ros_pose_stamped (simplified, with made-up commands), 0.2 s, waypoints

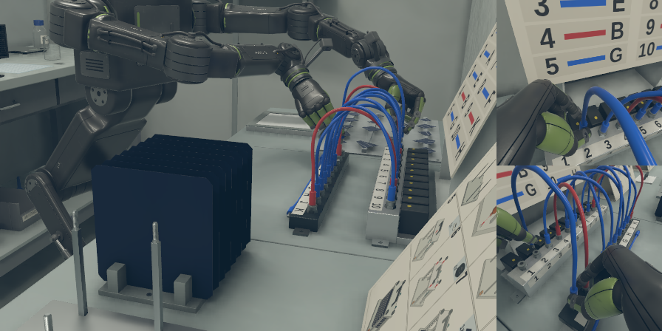R 585 81 87, 53 29 -80, 53 -85 5, 0, tips 15 36 124, 16 57 126, 7 45 63, -10 43 56, -22 42 51. L 727 90 110, 15 -60 -78, -97 -25 0, 0, tips 16 -37 124, 17 -57 125, 7 -45 63, -10 -42 56, -22 -41 51. Base. Camera 1102 -1060 391, -53 79 -31, 83 56 2
right_pose: {position: {x: 0.5847, y: 0.0810, z: 0.0873}, orientation: {x: -0.910, y: -0.270, z: -0.308, w: 0.066}}
right_gripper: {position: 0.0000}
right_thumb: {thumb_x: 0.0153, thumb_y: 0.0361, thumb_z: 0.1244}
right_index: {index_x: 0.0158, index_y: 0.0570, index_z: 0.1264}
right_middle: {middle_x: 0.0067, middle_y: 0.0448, middle_z: 0.0626}
right_ring: {ring_x: -0.0100, ring_y: 0.0427, ring_z: 0.0556}
right_little: {little_x: -0.0219, little_y: 0.0418, little_z: 0.0508}
left_pose: {position: {x: 0.7267, y: 0.0903, z: 0.1102}, orientation: {x: 0.745, y: -0.580, z: 0.259, w: 0.203}}
left_gripper: {position: 0.0000}
left_thumb: {thumb_x: 0.0163, thumb_y: -0.0367, thumb_z: 0.1236}
left_index: {index_x: 0.0172, index_y: -0.0571, index_z: 0.1249}
left_middle: {middle_x: 0.0068, middle_y: -0.0454, middle_z: 0.0625}
left_ring: {ring_x: -0.0101, ring_y: -0.0424, ring_z: 0.0560}
left_little: {little_x: -0.0215, little_y: -0.0415, little_z: 0.0510}
base: {forward: 0.0000, left: 0.0000, turn_left: 0.000}

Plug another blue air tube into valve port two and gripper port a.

right_pose: {position: {x: 0.5863, y: 0.0810, z: 0.0831}, orientation: {x: -0.910, y: -0.269, z: -0.307, w: 0.067}}
right_thumb: {thumb_x: 0.0163, thumb_y: 0.0474, thumb_z: 0.1207}
right_index: {index_x: 0.0177, index_y: 0.0432, index_z: 0.1213}
right_middle: {middle_x: 0.0066, middle_y: 0.0443, middle_z: 0.0632}
right_little: {little_x: -0.0211, little_y: 0.0409, little_z: 0.0514}
left_pose: {position: {x: 0.7278, y: 0.0895, z: 0.1073}, orientation: {x: 0.746, y: -0.579, z: 0.260, w: 0.202}}
left_gripper: {position: 0.0002}
left_thumb: {thumb_x: 0.0185, thumb_y: -0.0517, thumb_z: 0.1179}
left_index: {index_x: 0.0188, index_y: -0.0425, index_z: 0.1188}
left_middle: {middle_x: 0.0068, middle_y: -0.0455, middle_z: 0.0626}
left_ring: {ring_x: -0.0106, ring_y: -0.0420, ring_z: 0.0563}
left_little: {little_x: -0.0211, little_y: -0.0414, little_z: 0.0510}
base: {forward: 0.0000, left: 0.0001, turn_left: 0.000}
